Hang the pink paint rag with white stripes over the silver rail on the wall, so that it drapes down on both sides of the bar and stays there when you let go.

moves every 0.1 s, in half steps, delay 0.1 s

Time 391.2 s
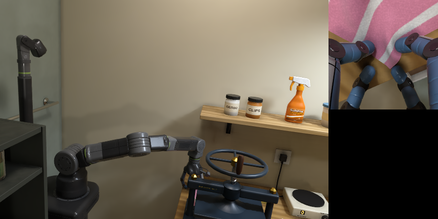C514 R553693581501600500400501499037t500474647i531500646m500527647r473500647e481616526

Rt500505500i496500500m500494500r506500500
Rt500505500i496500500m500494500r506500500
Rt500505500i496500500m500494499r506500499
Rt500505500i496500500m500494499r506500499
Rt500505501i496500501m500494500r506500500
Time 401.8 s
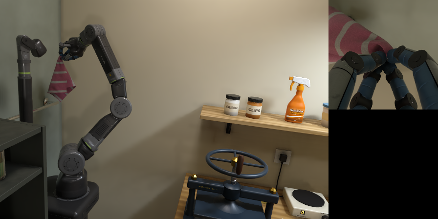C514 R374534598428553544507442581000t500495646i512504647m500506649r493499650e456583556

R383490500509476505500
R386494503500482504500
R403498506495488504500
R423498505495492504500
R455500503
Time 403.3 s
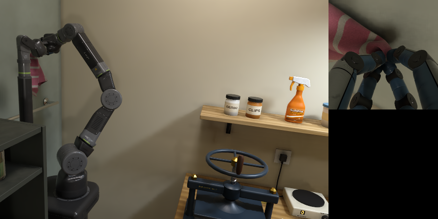C514 R341531598417547530489434574000t500495646i512504647m500506649r493499650e442577565

R481576507484490499500
R478592506481490498500
R483604506485492496500
R486612504488494493500
R494616501491496491500
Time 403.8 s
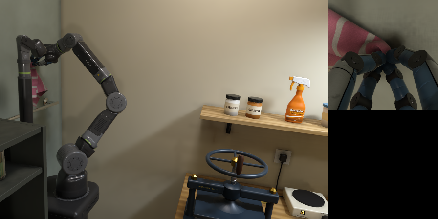C514 R337546598416550520484442580000t500495646i512504647m500506649r493499650e448583570

R498620501495498489500e543538502
R502620499497500488500
R508618498497500488500
R527608496497500488500
R550594489497500488500
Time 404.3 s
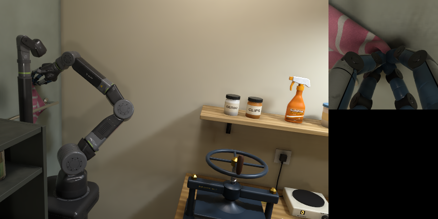C514 R336570599419557517480447582000t500495646i512504647m499506649r493499650e458592571

R575570485498500487500
R589554482499500489500
R591556481497500488500
R583566483497500488500
R566580484497498488500
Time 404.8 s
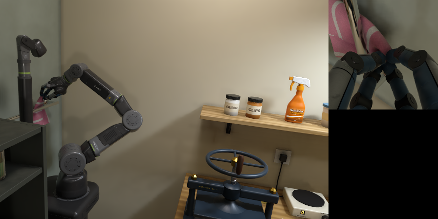C514 R350588596424563516476450583000t500495646i512504647m499506649r493499650e470605567

R554588488498498487500
R538594491497500488500
R524594495496500486500
R508588498497500488500
R496582502498500487500
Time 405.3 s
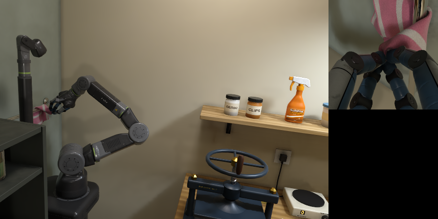C514 R363608593430570514471454584000t500495646i512504647m499506649r493499650e478618562

R488576503499500489500
R482572504498500490500
R482564504498500492500
R484554503498500492500
R487536502
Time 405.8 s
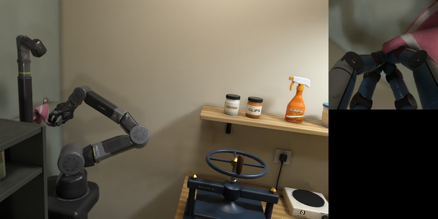C514 R361625594435575513468458585000t500495646i512504647m499506649r493499650e479620562

hold
hold
hold
hold
hold
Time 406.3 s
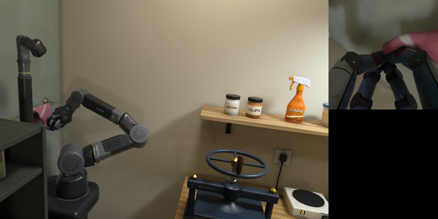C514 R359629594437577513467459585000t500495646i512504647m499506649r493499650e479620562

hold
hold
Rt500530477i459496464m501454457r549501454
Rt500502494i495496495m501487491r514501491
Rt500489499i506496500m501508501r492501501
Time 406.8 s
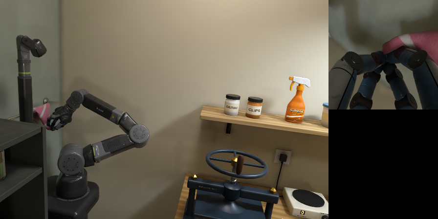C514 R359629594437577513467459585000t500495646i512504647m499506649r493499650e479620562

Rt500489498r492501501
Rt500485500m500509501r491502501
Rt500481502m500509501r491501501
Rt500479502m500509500r491500500
Rt500477502m500506499r491500500
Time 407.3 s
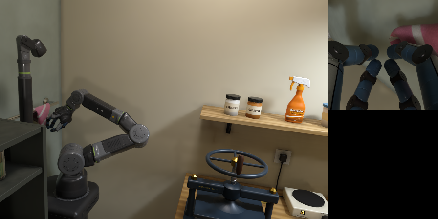C514 R359629594437577513467459585020t500478645i517500647m500514649r484500651e479620562

Rt500483501m500502498r491500500
Rt500489500m500499498r491500499
Rr491500499
Rr492500499
Rr492500498
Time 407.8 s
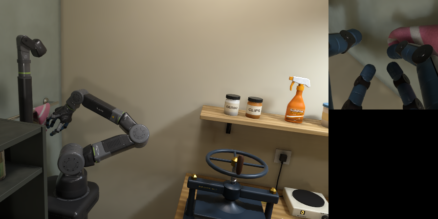C514 R359629594437577513467459585048t500454647i518500647m500518647r473500650e479620562

Rr492500498
Rr492500498
Rr490500498
Rr490500499
hold
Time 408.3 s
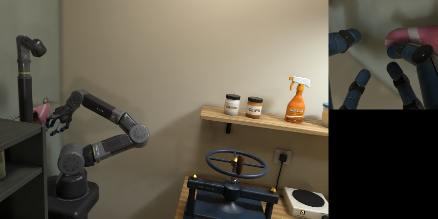C514 R359629594437577513467459585048t500453646i518500647m500518647r461500648e479620562

R503500501t500509500i513500500m500513500r504500499
R519496502499502498500t500504500i525500500m500525500r502500500e508498474
R539492504e515496451
R567482510496506495500r499500500e518504440
R586474517495506494500e517514448
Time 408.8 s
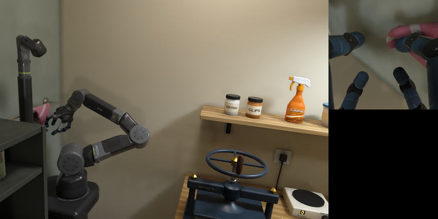C514 R362629594438577513467459585062t500458647i536500647m500536647r458500647e480619559

R591458534497510493500e510508464
R587446548500512491500
R576438557502514490500
R565438558503514492500
R550448549501512493500
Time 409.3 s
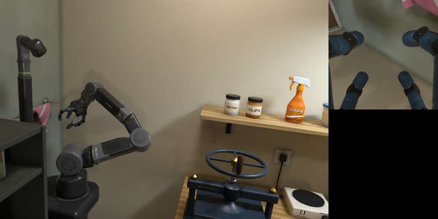C514 R379621601442580516471462588069t500457646i542500647m500542647r457500647e481619551

R536462538502510495500
R520478524
R510490511
hold
hold
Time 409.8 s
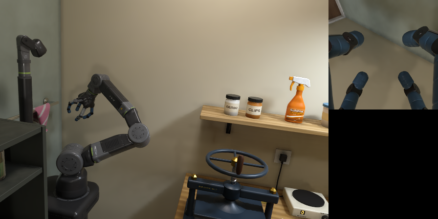C514 R388612610446582521476462589069t500457646i543500647m500543647r457500647e480614551

hold
R500500500
hold
hold
hold
